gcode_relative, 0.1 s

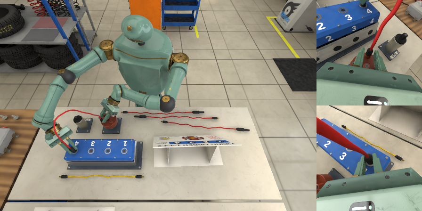R 707 -197 164, 36 61 -71, 87 -49 2, 20. L 493 -136 146, 68 -40 -61, -51 -86 -1, 27. Base. Camera 808 296 957, -52 -13 -84, -26 97 1

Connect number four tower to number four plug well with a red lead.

T1 G91 G1 X0.5 Y-0.4 Z5.5 A0.4 B-0.3 C-0.1 S0.0
